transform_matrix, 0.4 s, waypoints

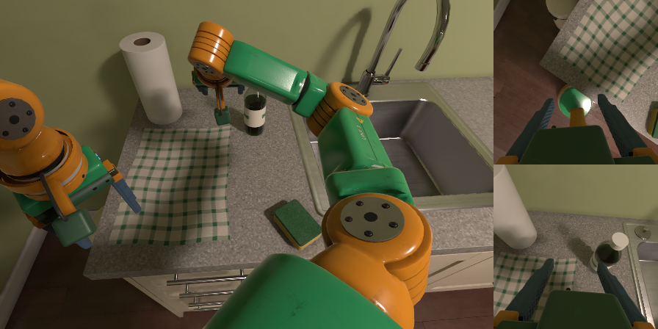R 465 -392 1101, 45 -49 -75, -73 -69 0, 69. L 368 -50 1093, 8 -3 -100, -8 -100 2, 69. Camera 104 -59 1443, 41 -47 -78, -75 -66 0
right matrix: 0.515 -0.727 0.455 0.465 -0.541 -0.687 -0.485 -0.392 0.665 0.004 -0.747 1.101; gripper: 0.069
left matrix: 0.994 -0.079 0.081 0.368 -0.077 -0.997 -0.030 -0.050 0.083 0.024 -0.996 1.093; gripper: 0.069

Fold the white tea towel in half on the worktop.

right matrix: 0.516 -0.722 0.461 0.486 -0.538 -0.692 -0.482 -0.403 0.667 0.001 -0.745 1.062; gripper: 0.056
left matrix: 0.925 -0.296 0.240 0.328 -0.267 -0.953 -0.147 -0.103 0.272 0.072 -0.960 1.056; gripper: 0.056
